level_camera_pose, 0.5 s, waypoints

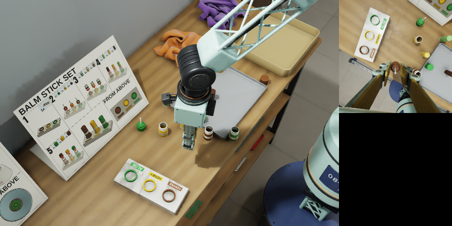R 71 1043 653, 0 100 2, 24 -2 97, 31. Camera 1194, 0 81 58, 100 -1 0
R518761413500600502524498597031

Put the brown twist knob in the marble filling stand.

R504764385500600500545500589000
